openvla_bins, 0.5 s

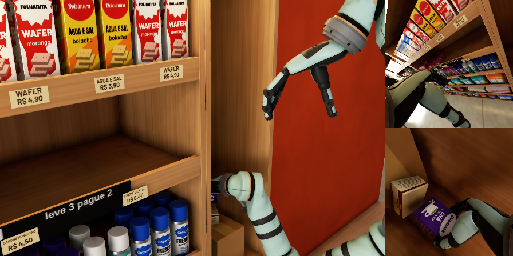R 45 171 1207, -5 -5 100, -99 12 -5, 56, tips 13 6 104, 17 74 105, 3 74 105. L 171 -26 625, 2 95 30, 100 -1 -5, 81, tips 13 10 103, 18 -89 104, 3 -89 105. Camera 765, -2 -95 -31

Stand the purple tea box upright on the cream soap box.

128 137 132 128 128 128 131 128 128 128 128 128 128 128 128 128 128 128 128 128 128 128 255 128 128 128 128 128 128 128 128 128
